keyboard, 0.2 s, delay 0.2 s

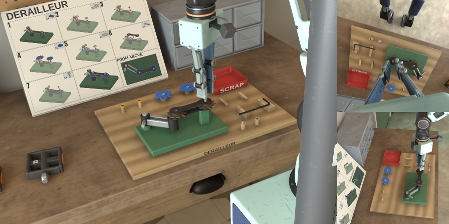R 38 546 958, 0 100 0, -59 0 -81, 17. Base. Camera 1555, -5 53 84, 100 9 0

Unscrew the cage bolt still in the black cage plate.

-
